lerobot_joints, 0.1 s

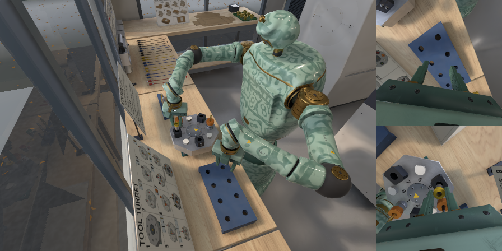R joints 107 6 -97 68 131 -105 24, 563 -7 962, 0 0 -100, 94 -35 0, 27. L joints 97 64 -82 120 130 -116 -40, 432 286 959, 0 -1 -100, -71 70 0, 52. Torso joints 270. Base. Camera 674 628 1621, -18 -66 -73, -96 29 -3
{"right_j1.pos": 107.1, "right_j2.pos": 5.9, "right_j3.pos": -96.8, "right_j4.pos": 67.5, "right_j5.pos": 131.3, "right_j6.pos": -104.9, "right_j7.pos": 24.4, "right_grip.pos": 25, "left_j1.pos": 96.9, "left_j2.pos": 64.1, "left_j3.pos": -82.1, "left_j4.pos": 120.2, "left_j5.pos": 130.1, "left_j6.pos": -116.0, "left_j7.pos": -40.0, "left_grip.pos": 47, "t1.pos": 270.2, "forward.pos": 0.0, "left.pos": 0.0, "turn_left.pos": 0.0}

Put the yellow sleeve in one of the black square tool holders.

{"right_j1.pos": 107.1, "right_j2.pos": 6.0, "right_j3.pos": -96.8, "right_j4.pos": 67.6, "right_j5.pos": 131.3, "right_j6.pos": -104.9, "right_j7.pos": 24.5, "right_grip.pos": 0, "left_j1.pos": 97.0, "left_j2.pos": 64.1, "left_j3.pos": -82.2, "left_j4.pos": 120.7, "left_j5.pos": 129.6, "left_j6.pos": -116.1, "left_j7.pos": -39.4, "left_grip.pos": 47, "t1.pos": 270.2, "forward.pos": 0.0, "left.pos": 0.1, "turn_left.pos": 0.0}
